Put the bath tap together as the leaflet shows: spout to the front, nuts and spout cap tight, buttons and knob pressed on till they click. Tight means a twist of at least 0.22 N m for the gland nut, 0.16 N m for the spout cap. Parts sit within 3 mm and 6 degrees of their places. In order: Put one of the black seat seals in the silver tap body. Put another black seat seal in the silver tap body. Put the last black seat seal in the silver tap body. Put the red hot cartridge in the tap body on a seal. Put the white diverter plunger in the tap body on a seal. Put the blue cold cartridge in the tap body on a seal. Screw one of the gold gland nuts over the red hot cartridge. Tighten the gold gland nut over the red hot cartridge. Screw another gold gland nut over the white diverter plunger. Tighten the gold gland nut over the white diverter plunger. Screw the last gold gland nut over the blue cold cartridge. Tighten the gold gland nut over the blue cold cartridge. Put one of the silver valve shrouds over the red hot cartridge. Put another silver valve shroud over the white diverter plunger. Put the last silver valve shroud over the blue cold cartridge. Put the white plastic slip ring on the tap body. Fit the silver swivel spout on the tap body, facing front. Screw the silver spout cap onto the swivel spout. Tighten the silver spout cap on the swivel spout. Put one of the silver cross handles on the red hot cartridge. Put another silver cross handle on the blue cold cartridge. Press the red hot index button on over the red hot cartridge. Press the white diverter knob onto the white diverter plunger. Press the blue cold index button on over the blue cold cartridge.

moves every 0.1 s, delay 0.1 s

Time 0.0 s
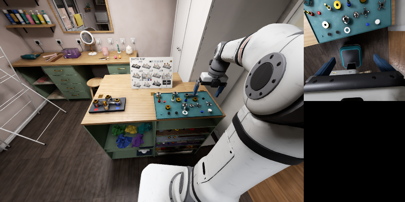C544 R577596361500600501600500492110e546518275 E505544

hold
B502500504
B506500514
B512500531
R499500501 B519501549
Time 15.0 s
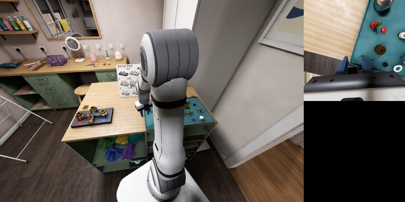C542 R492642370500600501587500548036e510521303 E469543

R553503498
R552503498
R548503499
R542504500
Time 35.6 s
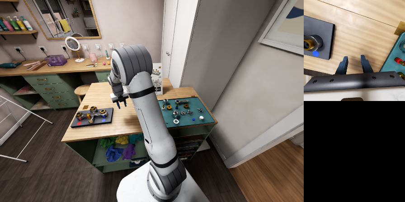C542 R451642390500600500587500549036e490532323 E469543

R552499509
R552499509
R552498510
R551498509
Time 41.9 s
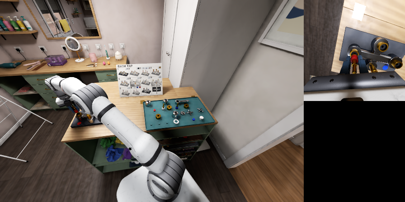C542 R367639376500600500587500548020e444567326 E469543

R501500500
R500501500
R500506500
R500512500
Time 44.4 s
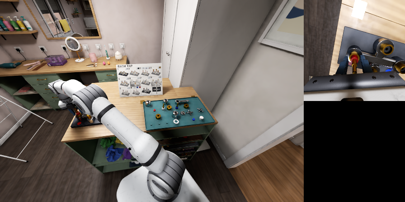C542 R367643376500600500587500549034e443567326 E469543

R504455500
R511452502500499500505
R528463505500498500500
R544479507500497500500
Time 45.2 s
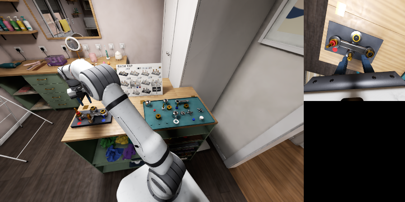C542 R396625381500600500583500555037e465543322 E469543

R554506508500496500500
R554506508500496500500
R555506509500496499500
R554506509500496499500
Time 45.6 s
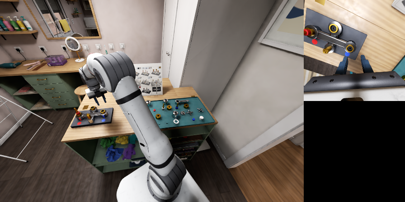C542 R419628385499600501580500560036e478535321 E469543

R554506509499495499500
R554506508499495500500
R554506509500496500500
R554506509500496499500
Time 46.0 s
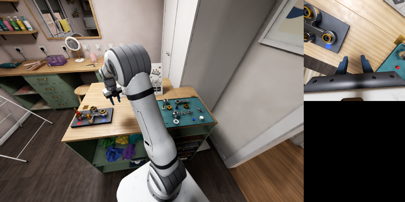C542 R443631389499600500575501566036e489530320 E469543

R554506509500496499500
R554506509500496500500
R554506508500495500500
R554506509500495499500
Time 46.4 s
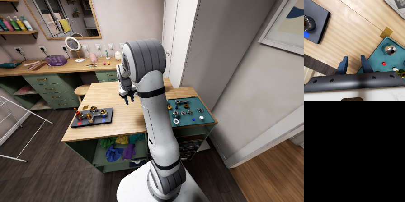C542 R464633392499600500571501570036e496528319 E469543

R554506509500496499500
R554506509500496500500
R554506509500496500500
R554506509500496499500
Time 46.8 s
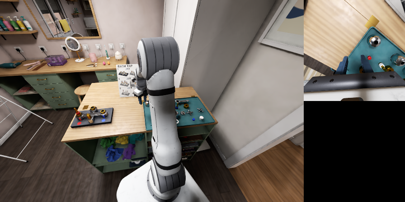C542 R490637396499600500566501575036e507527321 E469543

R554507509500495499500
R553507509501495500500
R550506509501496500500
R545505508500497499500
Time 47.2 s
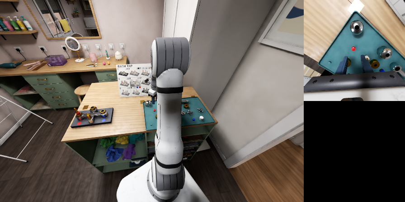C542 R514639400499600500561500580036e515528324 E469543

R536506506500497499500
R526507505
R514508503500499499500
R505508501
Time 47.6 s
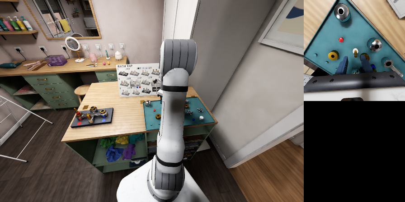C542 R525643402500600500558500581036e520530327 E469543

R501505500
hold
hold
hold
R500511500
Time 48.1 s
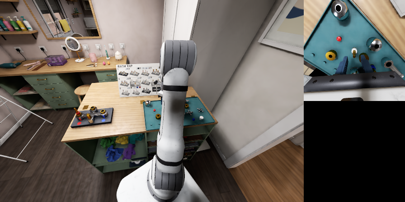C542 R526644402500600500558500582036e520530328 E469543

R500522499
R500531500
R500532500
R500527499
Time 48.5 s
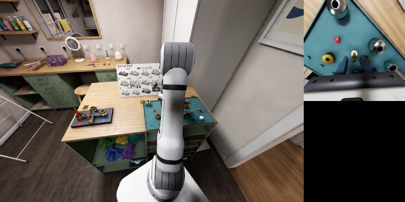C542 R526654402500600500558500582036e520534334 E469543

R500519500
R500509500
hold
hold
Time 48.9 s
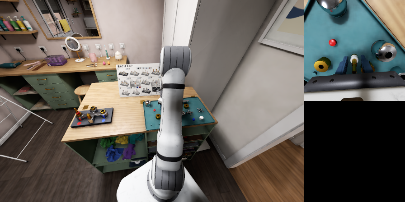C542 R526661402500600500558500581036e521536337 E469543

R500500500500500500476
R500500500
hold
hold
hold
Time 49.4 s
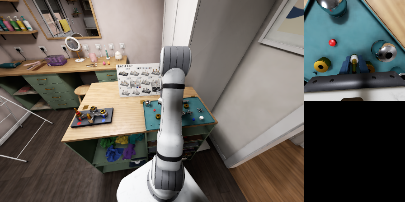C542 R526661402500600500558500581021e521536337 E469543

hold
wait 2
R494487499
R484477499500501500500
R467479497500502500500
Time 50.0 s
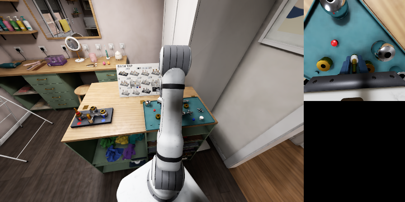C542 R523656402500600500558500581021e519534334 E469543

R453488496500503500500
R446492496500504500500
R445492495500504501500
R445492495500504501500
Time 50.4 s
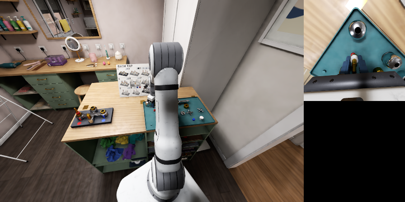C542 R504652401501600500562499578021e512532331 E469543

R445492496500504500500
R445492496500504500500
R445493495500504501500
R446493496500504501500
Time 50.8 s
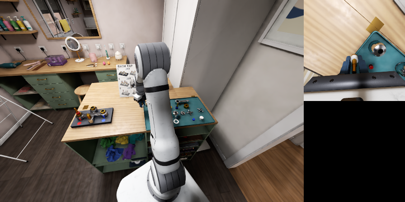C542 R476648398501600500567499574021e499532329 E469543

R445492496500504501500
R445492496500504500500
R445492496500504500500
R445493496500504501500
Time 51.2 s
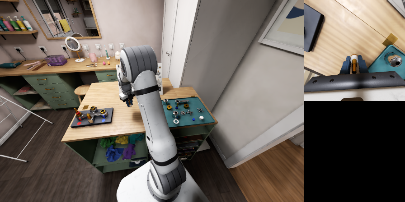C542 R452645397501600500572499570021e489535328 E469543

R445493496500504501500
R445492495500504500500
R445492496500504500500
R445493496500504501500
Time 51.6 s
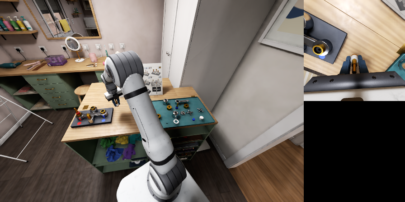C542 R428642395501600500576499565021e478540329 E469543

R445493496500504501500
R445492496500504500500
R446493496500504500500
R450493496501503501500
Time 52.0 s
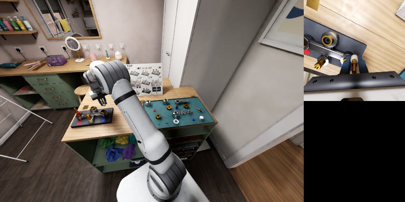C542 R407639393501600500579499561021e468546330 E469543

R455494496501503501500
R463496497500503501500
R471500498
R484504499500501500500
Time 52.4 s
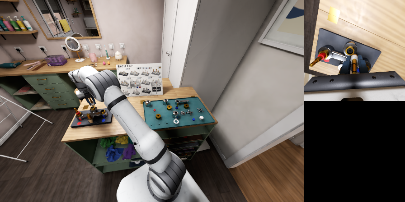C542 R387637391500600500582500557021e456558332 E469543

R494507499
hold
R501501500
hold
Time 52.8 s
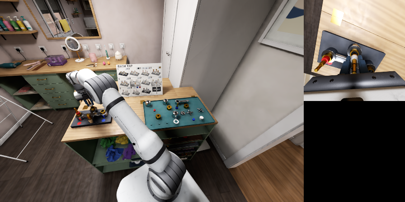C542 R386639391500600500582500557021e454559332 E469543

hold
R500506501
R500513501
R500514500
R500509499
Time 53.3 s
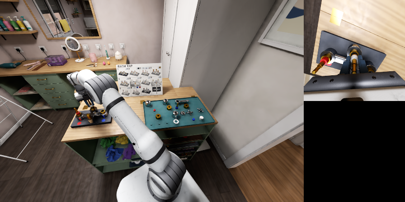C542 R386643391500600500582500557021e454561333 E469543

R500504499
hold
hold
hold
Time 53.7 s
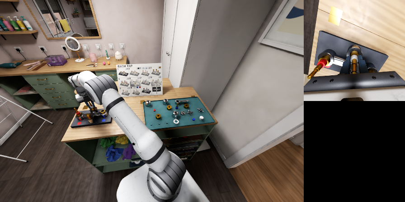C542 R386645391500600500582500557021e453561333 E469543

hold
R500501500
R500503500
hold
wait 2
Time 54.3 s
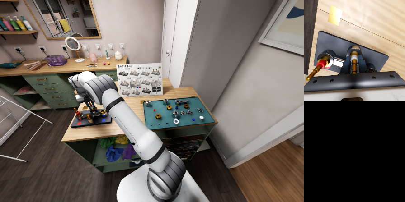C542 R386646391500600500582500557021e453561333 E469543

hold
R501500500500500500515
R501500500500500500513
R500499500
hold
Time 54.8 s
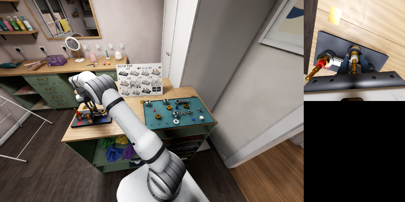C542 R386645391500600500582500557034e453561333 E469543

hold
hold
R500485500
R501469500
R504456500
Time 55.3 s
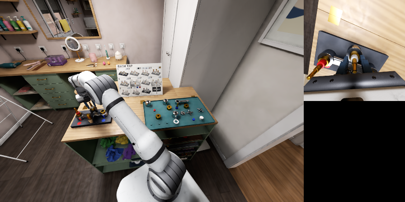C542 R386641391500600500582500557034e455559332 E469543

R510453501500500500505
R526463502
R542478503
R552493504
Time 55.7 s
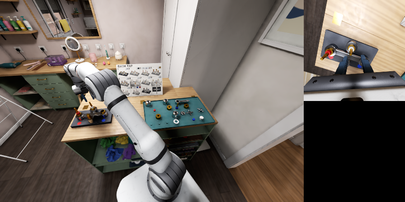C542 R394624392500600500582500557039e463549329 E469543

R554502504
R554506504
R554505504
R554505504500500500503
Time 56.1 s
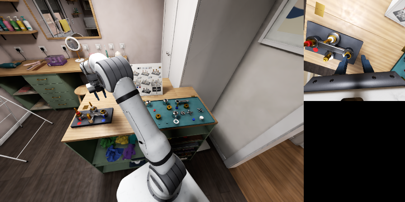C542 R417625394500600500582500557039e477538326 E469543

R554506504
R554506504
R554506504499500499494
R554506504
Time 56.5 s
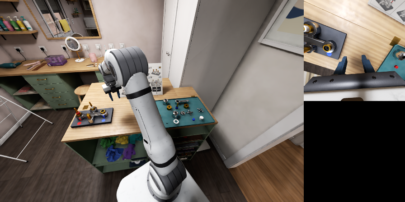C542 R438627396499600500582500557042e486533324 E469543

R554506504
R554505504
R554505504
R554506504500500500500
